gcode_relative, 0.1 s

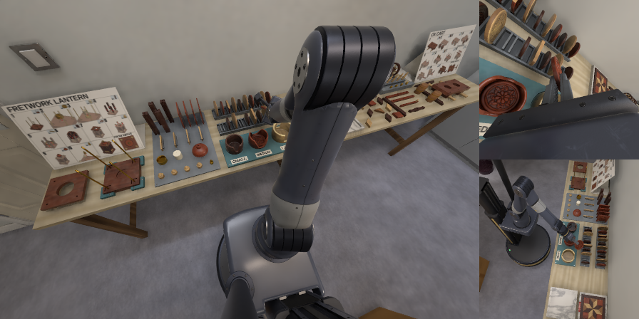R 579 -121 971, 77 -17 -61, 47 -49 73, 8. Base. Head -12 57. Camera 9 139 1486, 53 -11 -84, -20 -98 0

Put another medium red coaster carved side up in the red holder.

G91 G1 X-6.6 Y4.9 Z-1.7 A-2.4 B-1.3 C2.7 S0.0
